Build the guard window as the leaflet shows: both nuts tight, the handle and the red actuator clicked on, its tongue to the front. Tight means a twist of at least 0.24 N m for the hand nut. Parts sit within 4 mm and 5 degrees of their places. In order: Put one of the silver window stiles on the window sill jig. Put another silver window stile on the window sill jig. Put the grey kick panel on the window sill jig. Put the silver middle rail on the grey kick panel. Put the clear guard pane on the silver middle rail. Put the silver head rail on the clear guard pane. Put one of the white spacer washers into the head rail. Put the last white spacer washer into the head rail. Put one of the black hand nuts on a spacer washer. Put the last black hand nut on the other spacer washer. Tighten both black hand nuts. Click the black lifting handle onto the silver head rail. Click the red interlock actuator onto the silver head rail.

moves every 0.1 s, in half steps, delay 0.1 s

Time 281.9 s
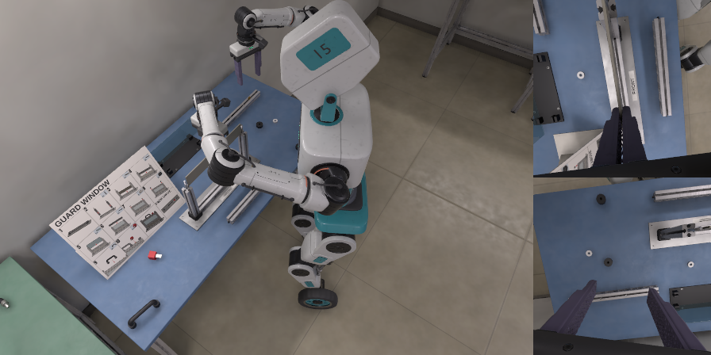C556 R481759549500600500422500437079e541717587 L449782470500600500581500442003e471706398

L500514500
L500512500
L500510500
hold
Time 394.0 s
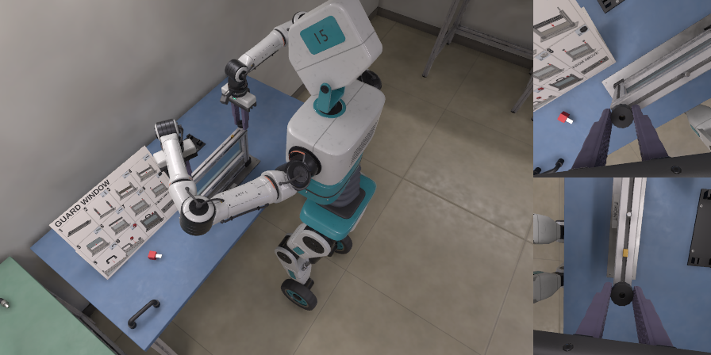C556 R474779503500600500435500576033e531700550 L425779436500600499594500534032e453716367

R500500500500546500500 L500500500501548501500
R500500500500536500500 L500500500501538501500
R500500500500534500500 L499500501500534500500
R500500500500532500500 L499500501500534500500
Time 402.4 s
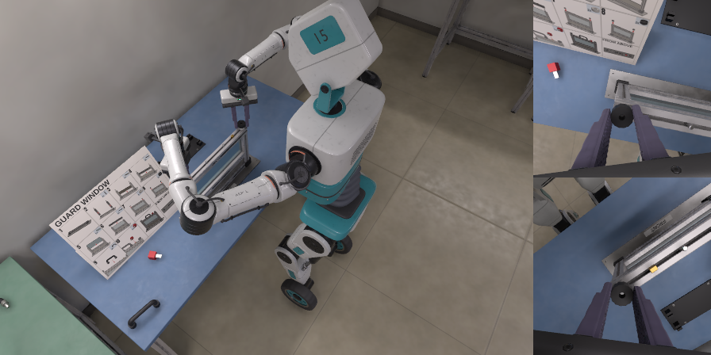C556 R474779503500600500400500492033e530707553 L425779436500600500536500593032e454715367

R500500500500538500500 L500500500500540500500
R500500500500564500500e504480493 L500500500500566500500
R500500500500592500500 L500500500500592500500
R500500500500604500500 L500500500500604500500
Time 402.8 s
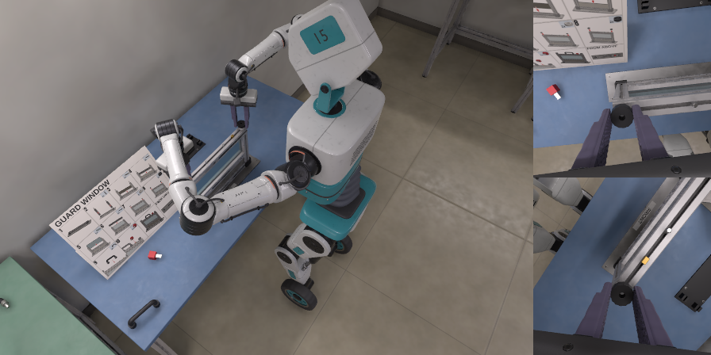C556 R474779503500600500405500531033e531704552 L425779436500600499569500572032e454716367

R500500500500604500500 L499500501500606500500e500500500
R500500500500604500500 L500500500500606500500
R500500500500606500500 L500500500501606501500
R500500500500606500500e506472486 L500500500501606501500e501502499
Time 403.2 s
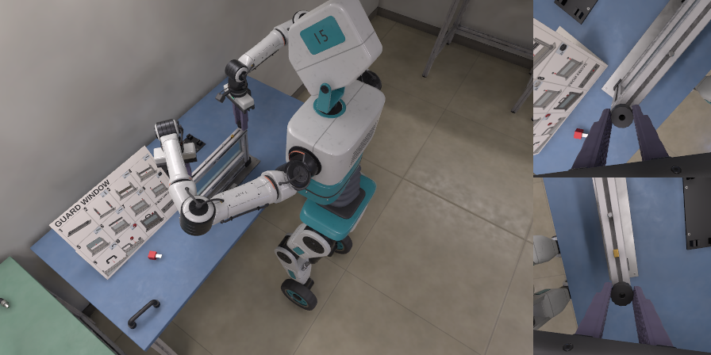C556 R474779503500600500457500590033e532699550 L425779436500600499600500499032e453717367

R500500500500604500500 L499500501500606500500
R500500500500604500500 L499500501500606500500
R500500500500606500500 L500500500500606500500
R500500500500606500500 L500500500500606500500e500500500
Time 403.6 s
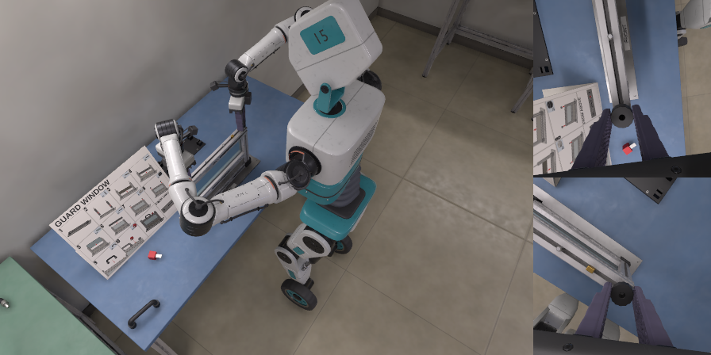C556 R474779503500600500536500593033e533694546 L425779436500600499567499426032e453718367

R500500500500604500500e507468476 L500500500500606500500
R500500500500604500500 L500500500500606500500
R500500500500606500500 L500500500500608500500
R500500500500606500500 L500500500500608500500
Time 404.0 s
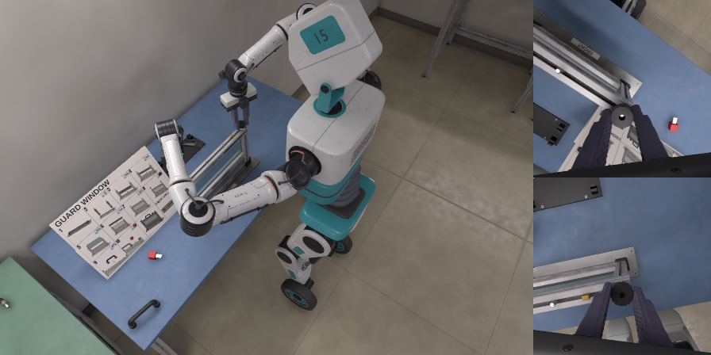C556 R474779503500600500596500528033e534687541 L425779436500600499481499402032e453719367

R500500500500604500500 L500500500500606500500e501498499
R500500500500604500500 L500500500500606500500
R500500500500598500500 L500500500500598500500
R500500500500560500500 L500500500500560500500
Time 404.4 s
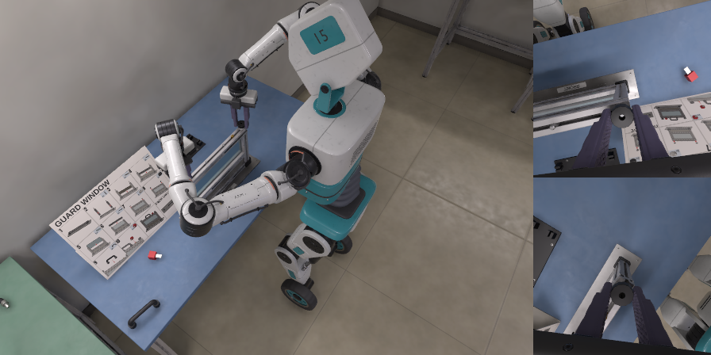C556 R474779503500600499588500452033e536682534 L425779436500600499417500445032e453719367

R500500500501520499500 L500500500500520500500
hold
hold
R500500500500500500510 L500500500500500500510
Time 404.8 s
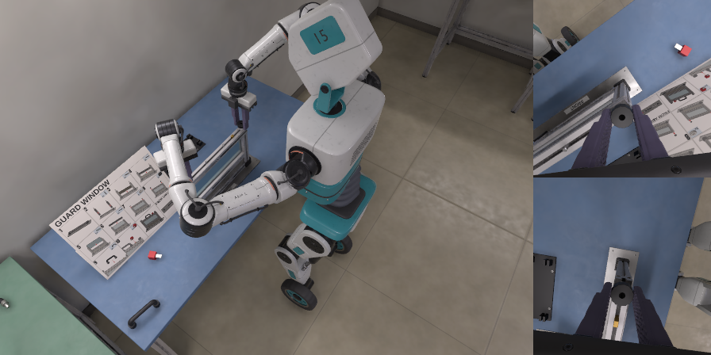C556 R474779503500600500583500444033e536681533 L425779436500600499412500452032e453719367

R500500500500500500508 L500500500500500500509
hold
hold
R500500500500492500500 L500500500500494500500
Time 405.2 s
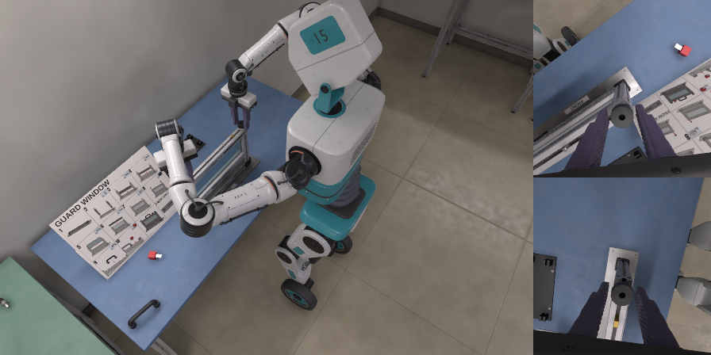C556 R474779503500600500583500444041e536681533 L425779436500600499412500452042e453719367

R500500500500456500500 L500500500500458500500
R501500501500416500500 L500500500500422500500
R500502503500400500500 L500500500500406500500e501496499
R500502500500398500500 L500500500500402500500
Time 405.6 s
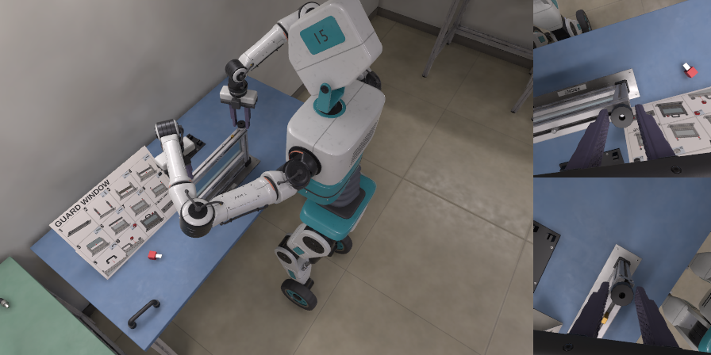C556 R474779503500600500600500494041e535685538 L425779436500600499446499416041e453719367

R500500500500398500500 L500500500500404500500
R500500500500398500500 L500500500500404500500e503494497
R500500500500398500500 L500500500500402500500
R500500500500398500500e496522518 L501500501500402500500
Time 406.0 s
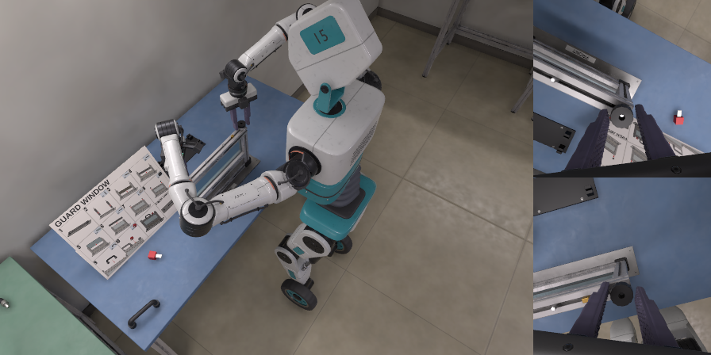C556 R474779503501600500574500567041e533691544 L425779436500600499518499402041e453718367

R500500500500398500500 L500500500500404500500
R500500500500398500500 L500500500500404500500
R500502500500398500500 L500500500500404500500e503494497
R500500500500398500500 L500500500501404501500
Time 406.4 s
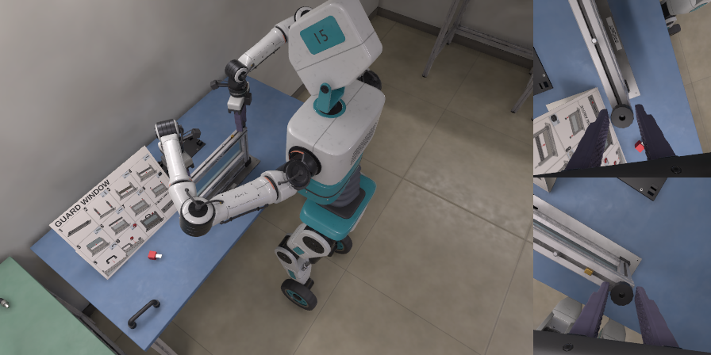C556 R474779504500600500504500600041e532697548 L425779436500600499580499440041e453717367

R500500500500398500500 L499500501501402501500
R500500500500398500500e497520511 L500500500500402500500
R500500500499396499500 L500500500500404500500
R500500500499396499500 L500500500500404500500e501492501
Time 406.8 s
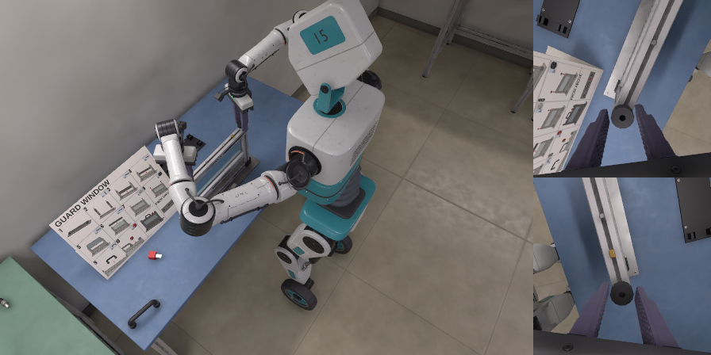C556 R474779503500600500431500573041e531702551 L425779436500600499599500511041e453717367

R500502500500398500500 L500500500500402500500
R500500500500398500500 L500498500500402500500
R500500500500398500500 L500500500500404500500
R500500500500398500500e496514504 L500500500500404500500e501494499
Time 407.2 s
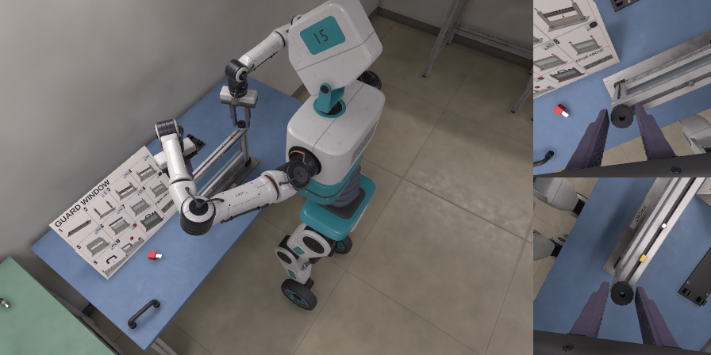C556 R474779504500600500400500502041e530707553 L425779436500600499565500576041e454716367

R500500500500398500500 L500500500500404500500
R500500500500398500500 L500500500500404500500
R500502500500398500500 L500502500500402500500e503492500
R500500500500398500500 L500500500500402500500
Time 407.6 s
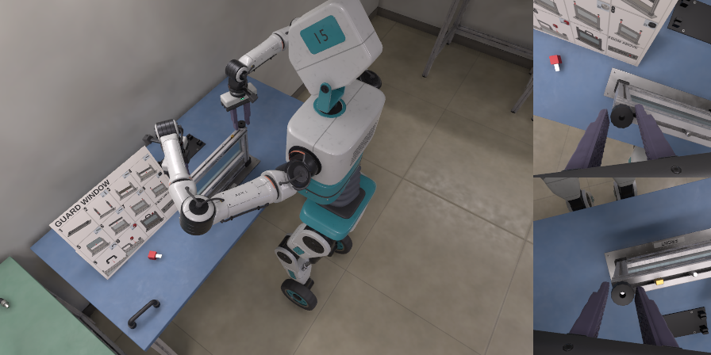C556 R474779504500600500436500424041e529711554 L425779436500600500486500599041e454715367

R501500499500398500500 L500498500500404500500
R500500500500404500500e496508499 L500500500500410500500
R500500500501440499500 L500502500500444500500
hold
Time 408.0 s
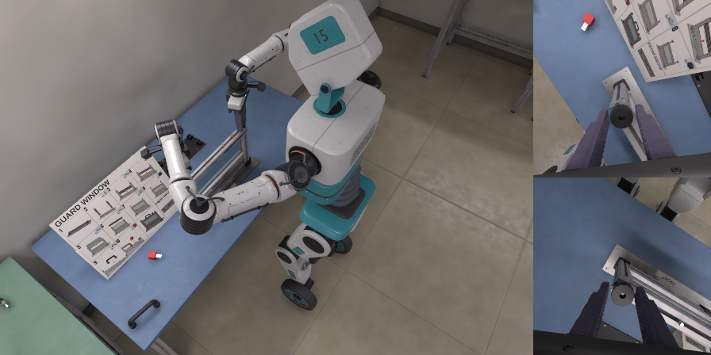C556 R474779503501600500486500401041e529713555 L425779437500600500438500579041e454715367

hold
hold
R499500501500500500485 L500500500500500500485
hold
hold
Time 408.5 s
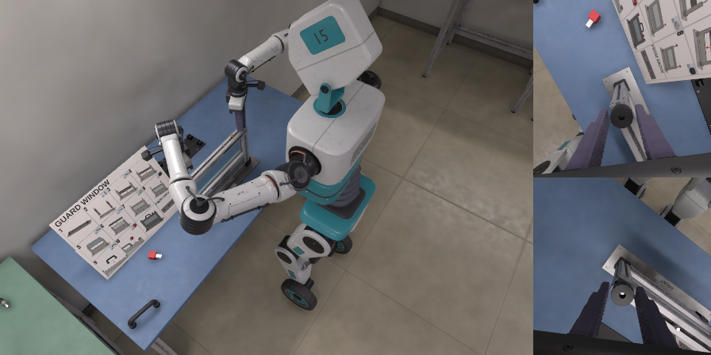C556 R474779504501600500486500401040e529713554 L425779436500600500438500579041e454715367

hold
hold
hold
R500502500500524500500 L500500500500522500500
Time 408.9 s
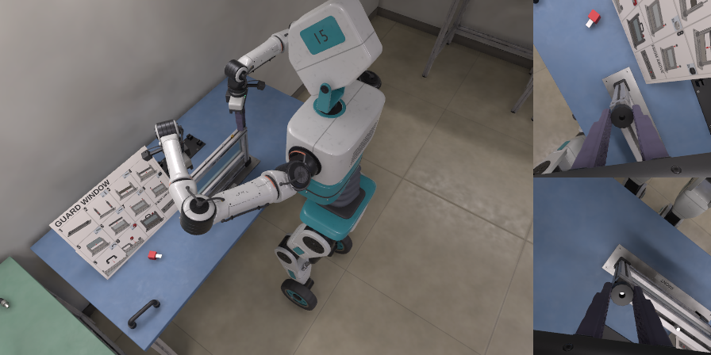C556 R474779504501600500486500401033e529713554 L425779436500600500438500579033e454715367

R500502500500566500500 L500500500500558500492
R500502500500594500500 L500500500500582500500
R500502500500602500500 L500500500499590501500e500498500
R500502500501602501500 L500500500499590501500
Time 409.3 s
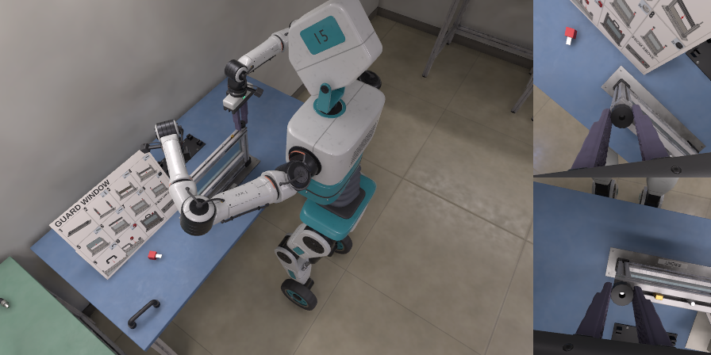C556 R474779503501600500430500428033e529711554 L425779436500600500490500599033e454715367

R500502500501602501500 L500500500500590500500
R500502500500602500500e506478494 L497500500500590500500
R500502500500602500500 L499500501500592500500
R500502500500602500500 L500500500500592500500e500498500
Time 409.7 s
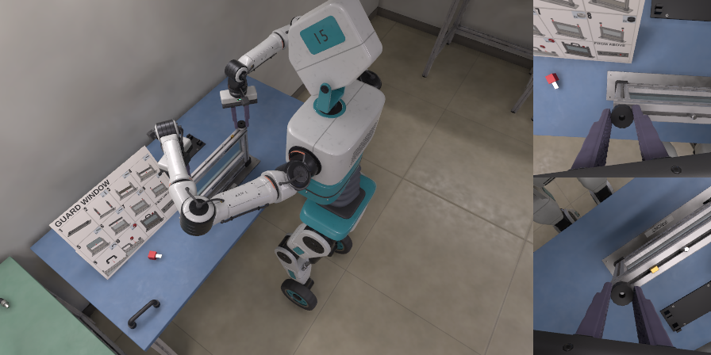C556 R474779503500600500400500499033e530707553 L425779436500600500556500583033e454716367

R500502500500602500500 L500500500500590500500
R500502500500602500500 L500500500500590500500
R500502500500602500500 L499500501500590500500
R500502500500604500500 L499500501501590501500
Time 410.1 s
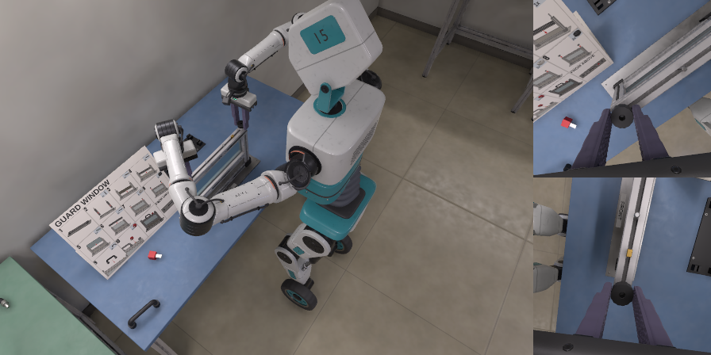C556 R474779503500600500429501570033e531703551 L425779436500600499596500527033e453717367

R500502500500602500500 L500500500501590501500e503498497
R500502500500602500500e504472484 L500500500501590501500
R500500500500602500500 L499500501500592500500
R500500500500602500500 L499500501500592500500
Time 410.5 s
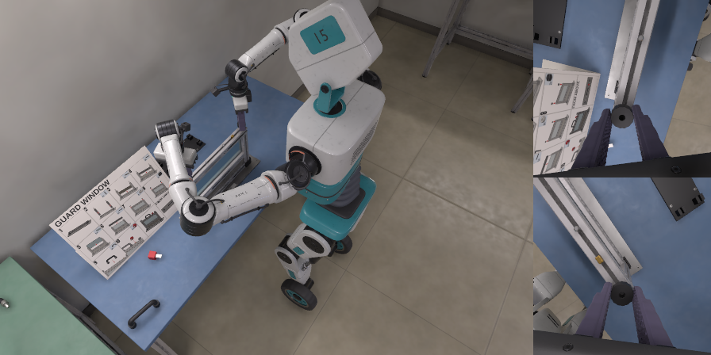C556 R474779503500600500510500599033e532697549 L425779436500600499587499451033e453717367

R500500500501602499500 L500500500501590501500
R500500500501604499500 L500500500501590501500
R499500501500604500500 L499500501500590500500
R499500501500602500500e506470475 L499500501500590500500e500498500
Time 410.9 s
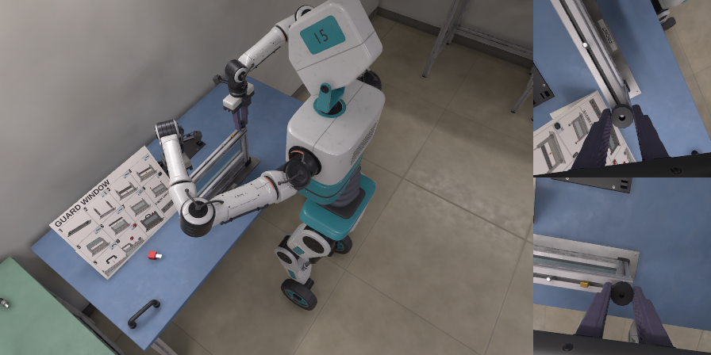C556 R474779503500600499572500570033e533692545 L425779436500600499543499410033e453718367

R500500500501602499500 L500500500501590501500
R500500500503602500500 L500500500501592501500
R500500500503602500500 L500500500500592500500
R500500500500604500500 L500500500500592500500e501498499
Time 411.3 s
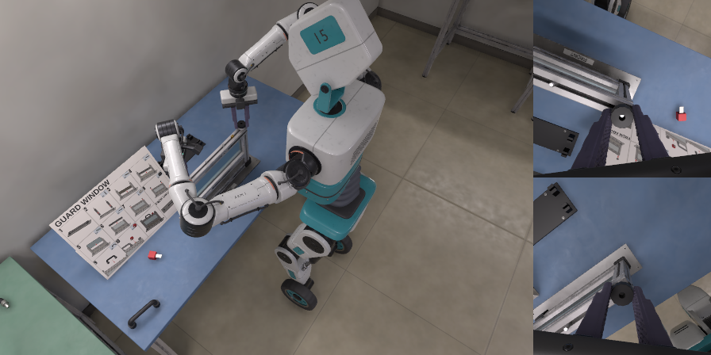C556 R474779503500600500600500499032e534685539 L425779436500600499475499403033e453719367

R500500500500604500500 L500500500500592500500
R500500500500580500500 L500500500500572500500
R499500501500540500500 L500500500500534500504
L500500500500512500500
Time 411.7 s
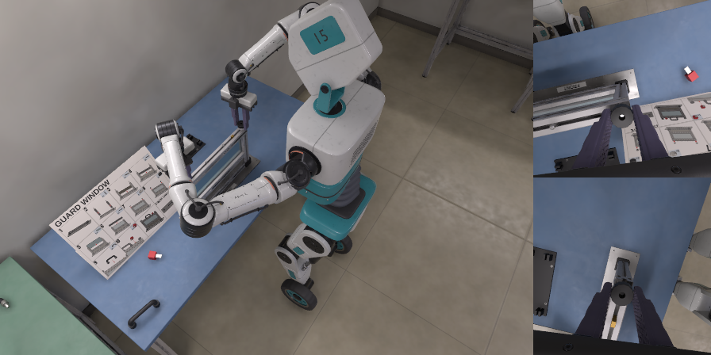C556 R474779503500600500585500447033e535682534 L425779436500600500434500425032e453719367

hold
hold
hold
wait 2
R500500500500502500525 L500500500500504500526
